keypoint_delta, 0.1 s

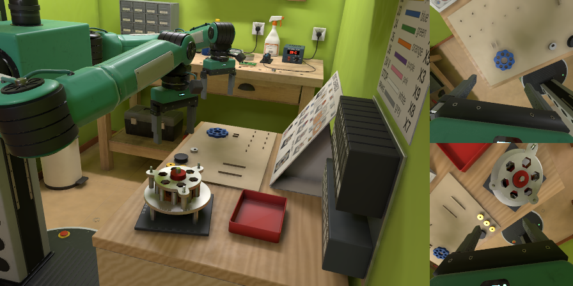R -80 340 812, 0 100 1, -70 1 -71, 95. L 30 348 1222, 0 100 0, -79 0 -61, 110. Camera 503, 2 41 91, 100 -6 0

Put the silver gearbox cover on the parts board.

R506501471514500491485500508 L500500500
